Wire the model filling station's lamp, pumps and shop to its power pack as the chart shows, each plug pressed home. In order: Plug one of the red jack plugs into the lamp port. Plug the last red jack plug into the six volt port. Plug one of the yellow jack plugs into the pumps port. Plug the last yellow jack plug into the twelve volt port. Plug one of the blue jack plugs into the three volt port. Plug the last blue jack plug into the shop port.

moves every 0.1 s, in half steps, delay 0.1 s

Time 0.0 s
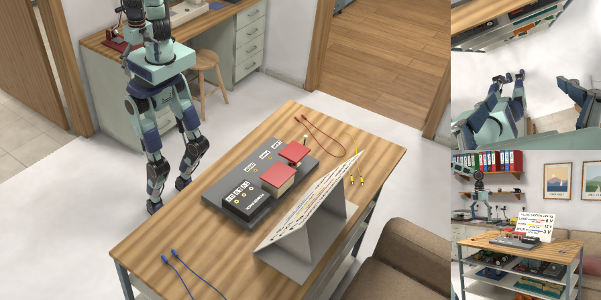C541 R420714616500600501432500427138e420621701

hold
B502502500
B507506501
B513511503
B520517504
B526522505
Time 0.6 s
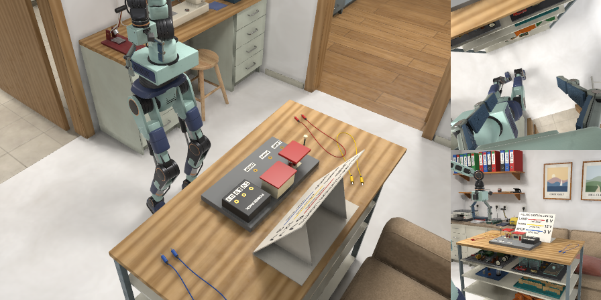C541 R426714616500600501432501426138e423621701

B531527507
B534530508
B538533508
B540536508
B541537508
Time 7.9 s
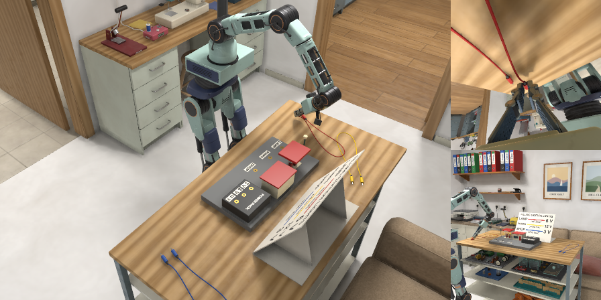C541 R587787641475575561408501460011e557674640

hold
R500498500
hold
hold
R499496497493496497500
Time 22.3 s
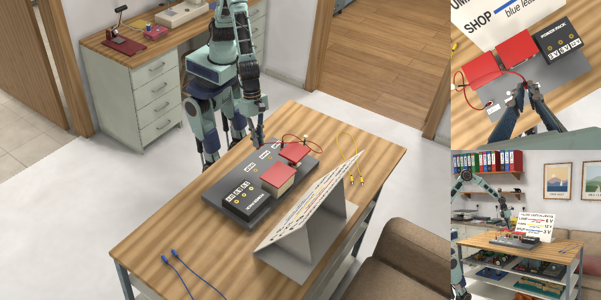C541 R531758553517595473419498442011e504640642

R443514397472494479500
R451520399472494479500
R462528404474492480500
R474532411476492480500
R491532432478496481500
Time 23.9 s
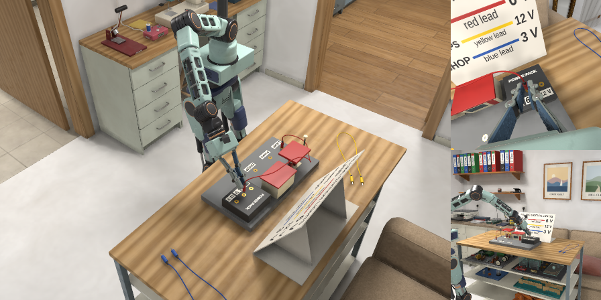C541 R516769513546570445424498435011e464673623

R501512498
R501514498498500499500
R500514500
R499512502
hold
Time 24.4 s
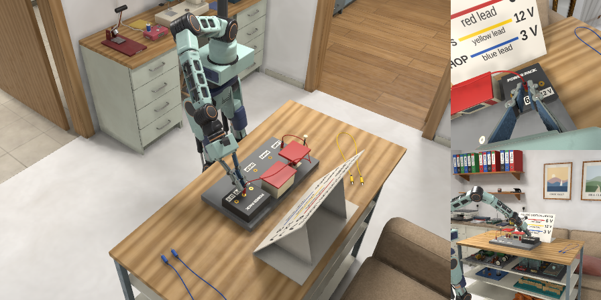C541 R516772513546569445424498435011e463675622

hold
hold
hold
R499510502
R497518501
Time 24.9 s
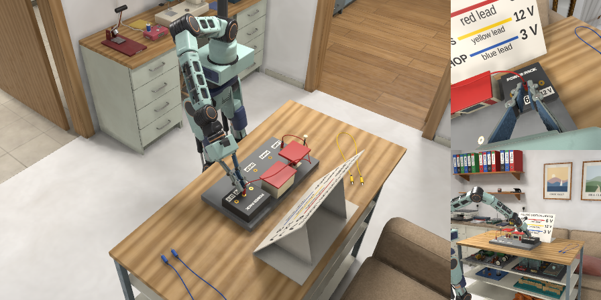C541 R516773513546569445424498435011e462676622

R497522501
R498524499
hold
hold
R499512502
R500506500
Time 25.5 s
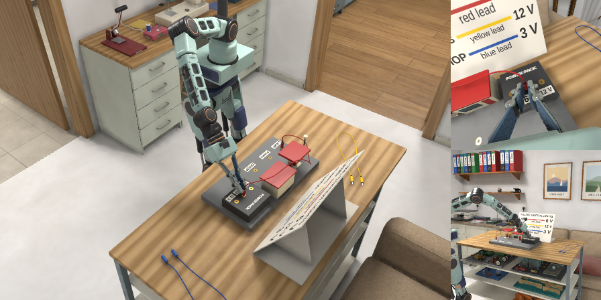C541 R516775513547569444424498434011e461678622

R500502500
R500500500
R500498500
hold
hold
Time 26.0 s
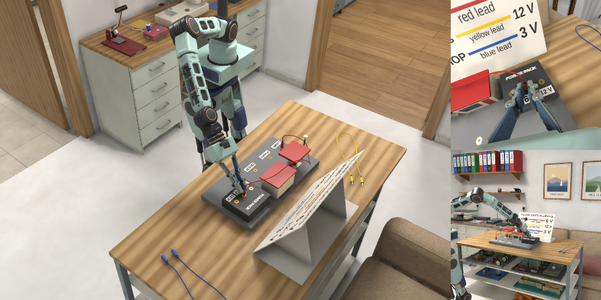C541 R516775513546569445424498435011e462677622

R500498500500500500514
R500498500500500500510
hold
hold
R497496503502496501500
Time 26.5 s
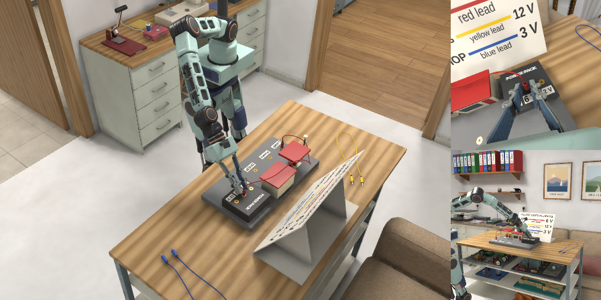C541 R516775513546570445424498435021e462677622

R494488508505490504500
R494476517509482509500
R497466525514470513500
R504460530516460518500
R517458534518456523500
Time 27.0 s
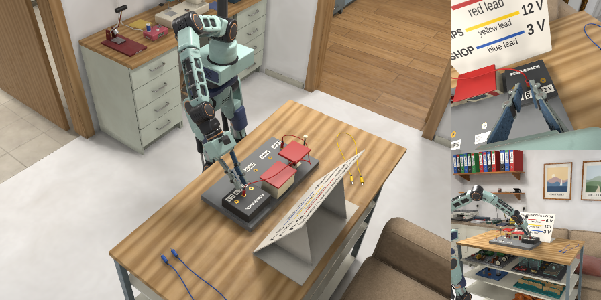C541 R515770517549575456434498425021e466673622

R535460534517454525504
R549466533514454526500
R556474532513454530500
R566476530510454531500
R576480530507454529500
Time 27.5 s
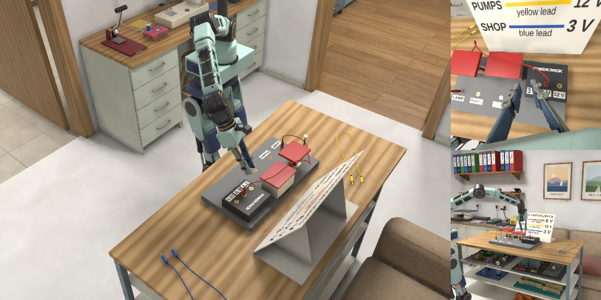C541 R524760526541590487471499404025e483671618

R584482532504454530500
R590488530502454529500
R596494530499454530500
R601500530496454529500
R603502529492454527500
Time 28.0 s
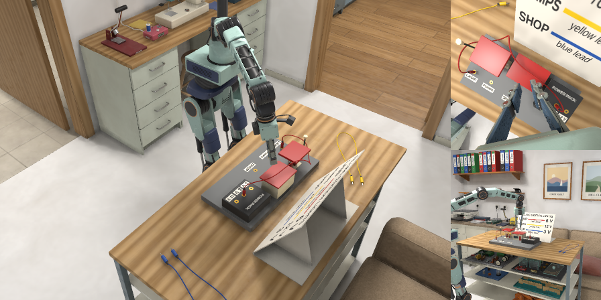C541 R546756534516599503514500401025e508676615

R600506527490454526500
R605512530488454526500
R609516532486456527500
R612518533484454526500
R612522533481454522500
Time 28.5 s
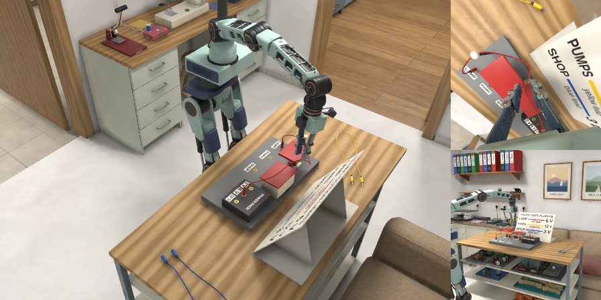C541 R575758542490599494555501417025e535682620

R618526536478454519500
R614534534477456518500
R611544531475456517500
R609552532474454514500
R604556532473454512500
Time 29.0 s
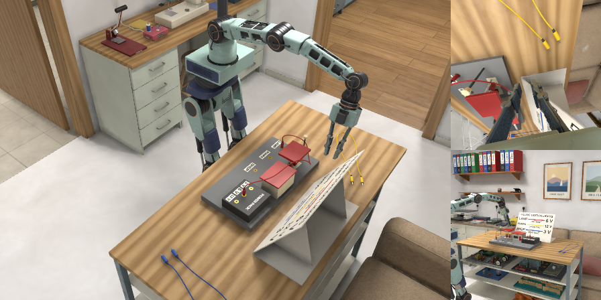C541 R605767551479592468585501447025e557689632

R591556528472456509500
R570560521473460507500e528500535
R545552512477466503500e518492523
R526540505485476500500
R511518500492488499500
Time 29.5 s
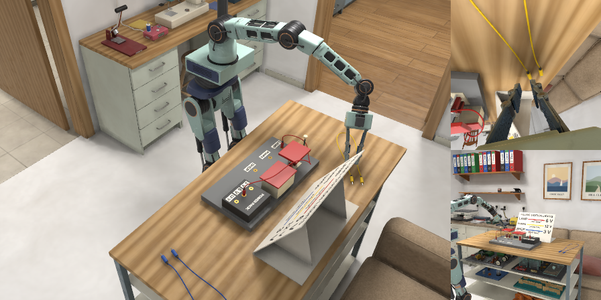C541 R627782557488579440599502483025e568691643

R502508501
hold
hold
hold
R498510490493500501500
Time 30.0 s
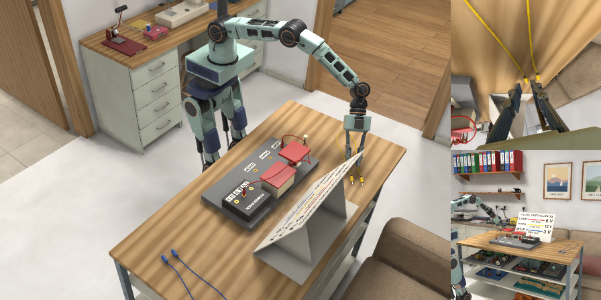C541 R628785557492577436599501488025e569690645

R496518479486502502500
R496528470479502504500
R496532465475504502500
R498532475482502501500
R499526487491500500500
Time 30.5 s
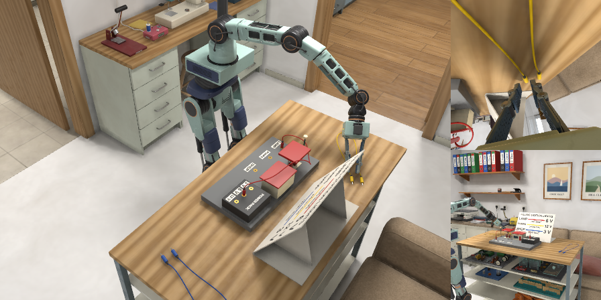C541 R627790551489567427599501486025e572700647

R500520496
R500516500
R500508500
hold
hold
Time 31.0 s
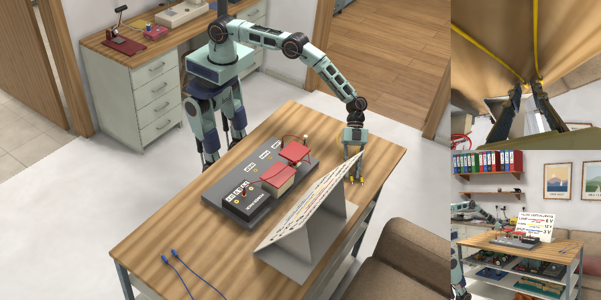C541 R627795550489564424599500486025e573706647

R500506500500500500490
R500506500500500500490
R501506498502500501490
R503504499502500501482
R500504500
hold
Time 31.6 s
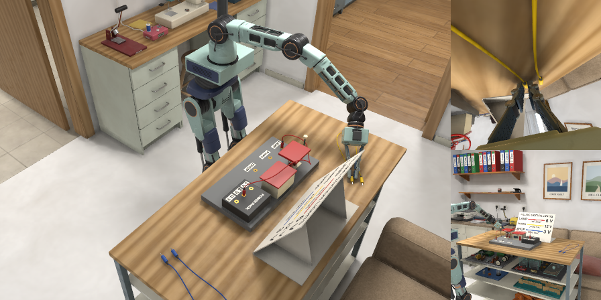C541 R627795549488564424599501486012e573707647

hold
hold
R497500501
R497494501
R500480500504500500500
R503460497510500498500
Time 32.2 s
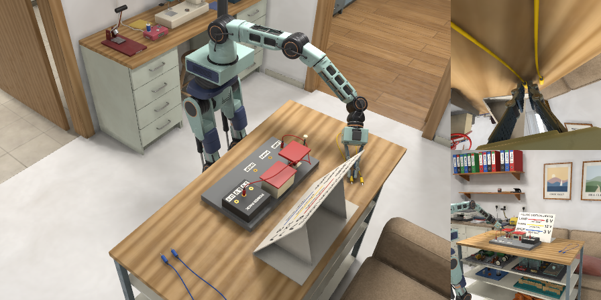C541 R627794550489564424599501486011e573706647

R501456494512500497500
R499458493512500497500
R499474497510500498500
R499488497504500500500
R500498500
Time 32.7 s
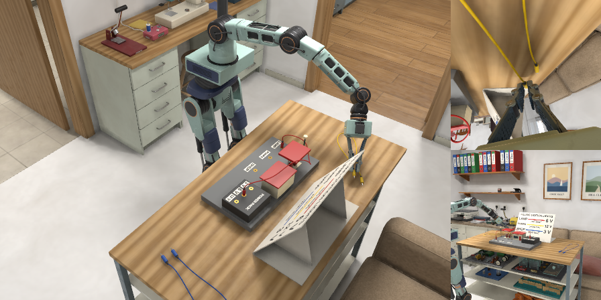C541 R627785549490572431599500486011e570697644

hold
hold
hold
R497494501504506500500
R493484506512512499500
R480474520521520496500
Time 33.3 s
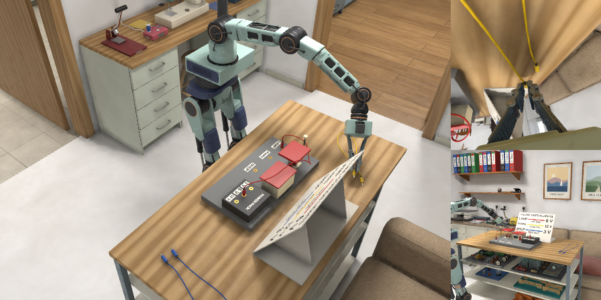C541 R627784549489572432599501484011e569698643

R465466534527526494500
R451460555530532492500
R441460572531534490500
R433460584530534487500
R426462592530534487500
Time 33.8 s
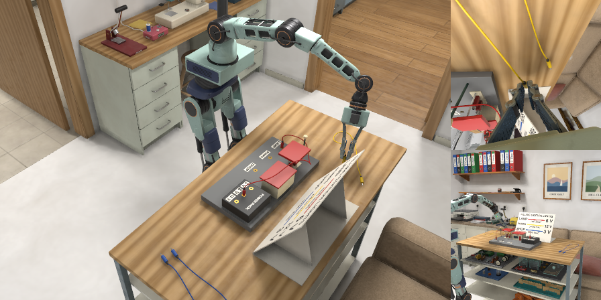C541 R617775560481587454592500461011e563685640

R423468588528534486500
R422472585528532486500
R418476579526532486500
R415478576525532483500
R408482573525534478500
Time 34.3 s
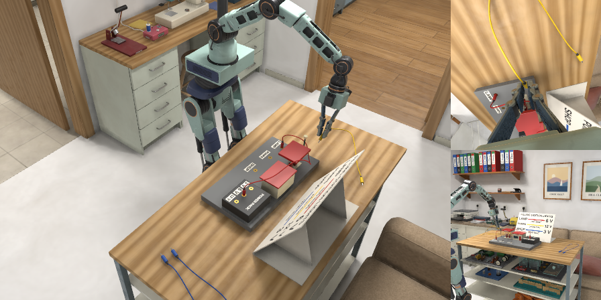C541 R599767582484596479579499438011e545657642

R406486567526534477500
R409492551525534474500
R409498536523536473500
R409506512520536470500
R413516489518536469500
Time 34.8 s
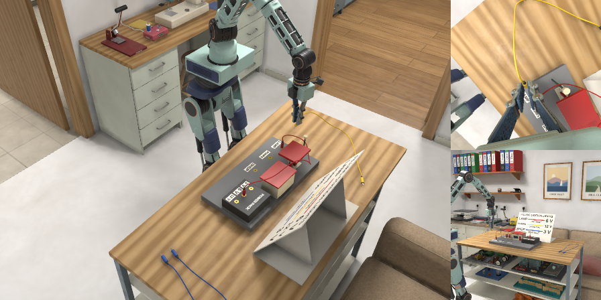C541 R573763599506600503553500415011e518640646

R418522467517536468500
R421526451513536466500
R425526438509536465500
R433530430507536466500e386552455
R445536427504534467500
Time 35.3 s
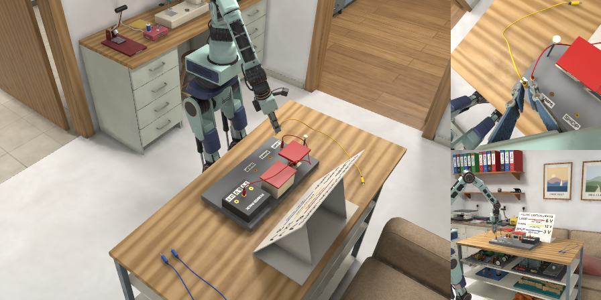C541 R552768590539592509521500402011e492644638

R461540432502532470500
R480538443501528474500
R494530460498524479500
R504522477498516486500
R507514490497510492500
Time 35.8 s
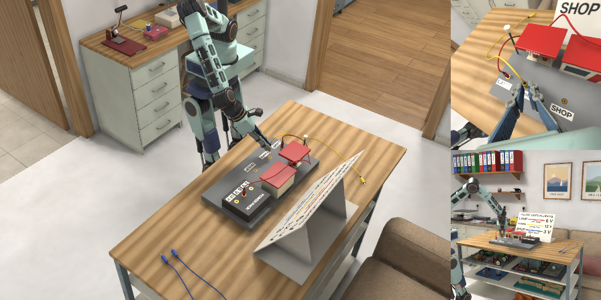C541 R543778573562578497494501400011e468661629

hold
hold
hold
hold
R501506503
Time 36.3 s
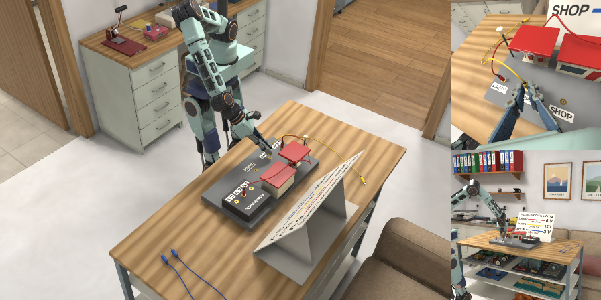C541 R544779572565576493489500401011e465663628

R502510505
R503512503
R499514502
R499514502
R501512503
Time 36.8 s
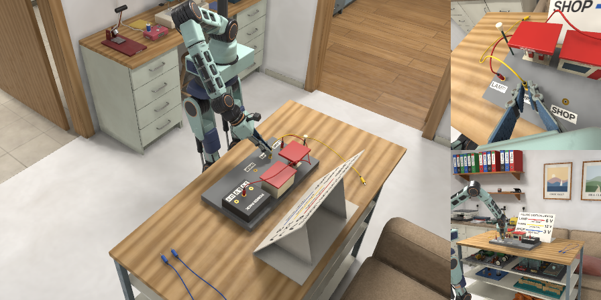C541 R544782572565576493489500401011e464665627

R501508503
hold
hold
R502510501
R502516501
R502520501
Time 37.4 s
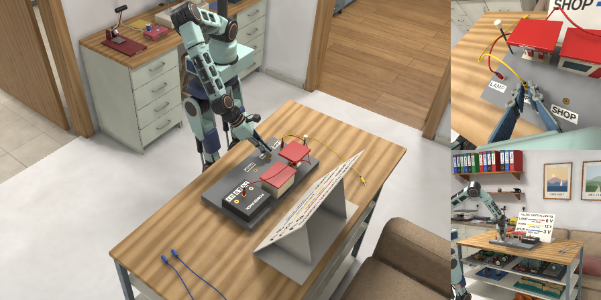C541 R544783572565576493489499401011e464667627

R502520501
R502516501
R502514501
R502510501
R502506501
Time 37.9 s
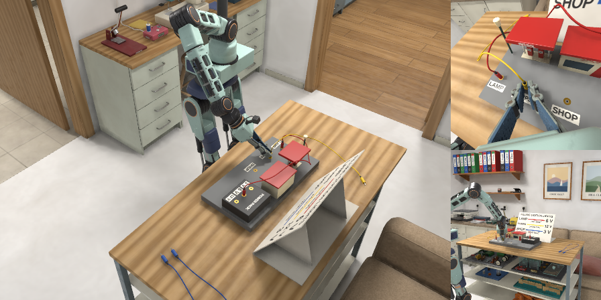C541 R544785572566575493489499401011e463669626

R502502501
R502498501
hold
hold
R501498503501500498514
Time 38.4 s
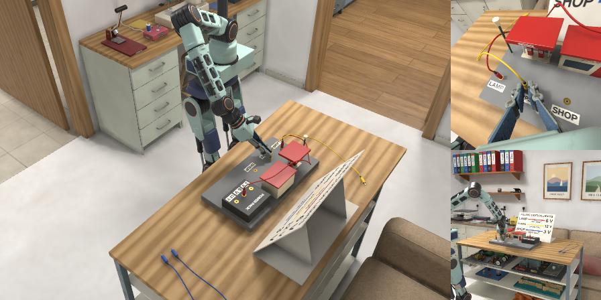C541 R544785572564576493489500401011e464667626

R501498503501500498510
hold
hold
R496496498499498502500
R492486499500494504500
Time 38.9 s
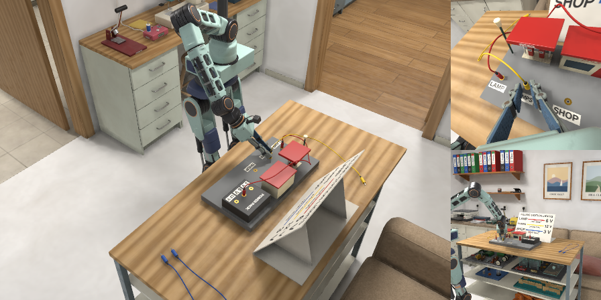C541 R544785572565576493489500401021e464668626

R488468497501488512500
R484446493500480520500
R492430490499472526500
R508420488499464532500
R530420487497460536505
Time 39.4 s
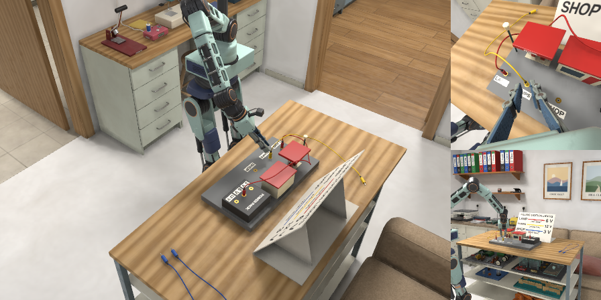C541 R541774571555584502504499400021e475657629

R550426486492460536500
R568440485491460535500
R583456482489460534500
R594474481485460533500
R603486485482458529500
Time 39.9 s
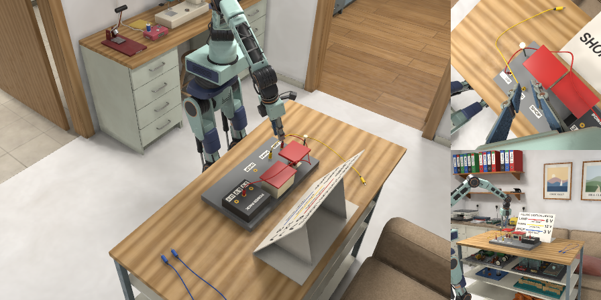C541 R555756568523597510540500409026e502651630

R609498488481458529500
R612508489477460527500
R616520491475460526500
R620528491474458523500
R622538492471458520500
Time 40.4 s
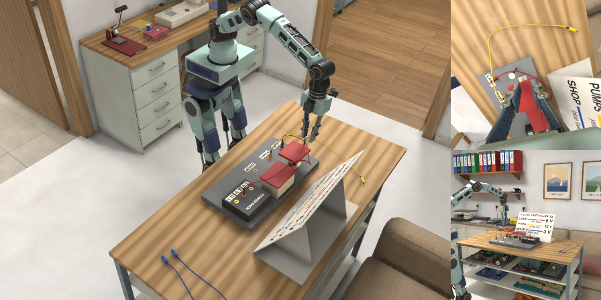C541 R584756564494600495572501430026e532662630

R619546490470458517500
R616552491469458515500
R615558493470456513500
R607560491469454510500
R594556490469456506500
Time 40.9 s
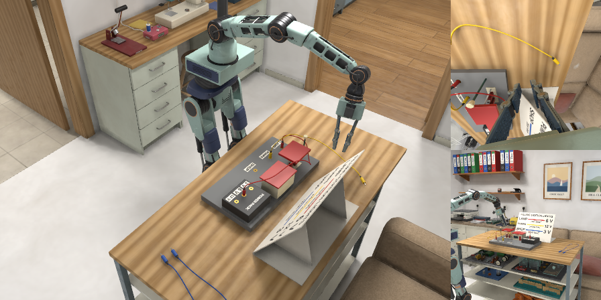C541 R616769561485593466593502463026e558682636

R580554488468456503500
R565554488469458501500
R544546491476464500500
R523534493483476499500
R511520496490486498500
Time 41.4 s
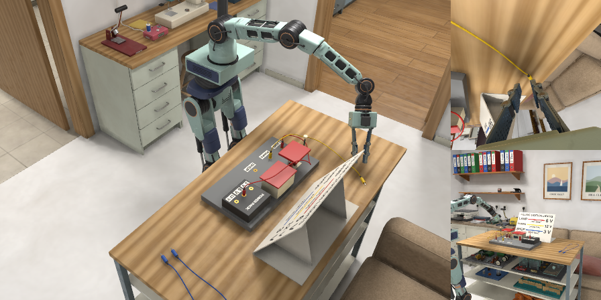C541 R635782558498580440600502500026e568691644

hold
hold
hold
R498502499500498500500
hold
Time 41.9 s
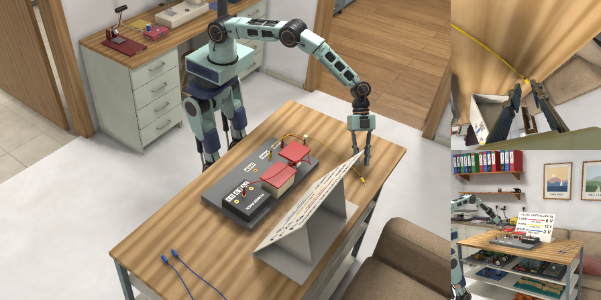C541 R636785558503577436600501506026e569691645

hold
R500508489494496499500
R500518476486492498500
R499528464479488497500
R499530458476486496500
